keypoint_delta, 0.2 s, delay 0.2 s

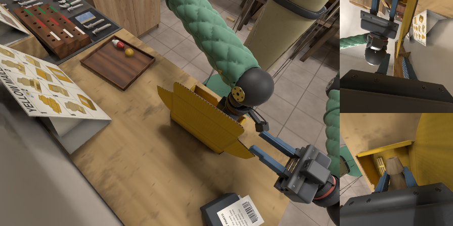R 204 502 223, 0 100 0, -64 0 -77, 38. L 225 347 107, -74 0 67, -67 8 -74, 34. Base. Camera 612, 4 89 46, 100 -5 0

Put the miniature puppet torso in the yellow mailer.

R505571498495500491507499506 L499500501500499500500499500
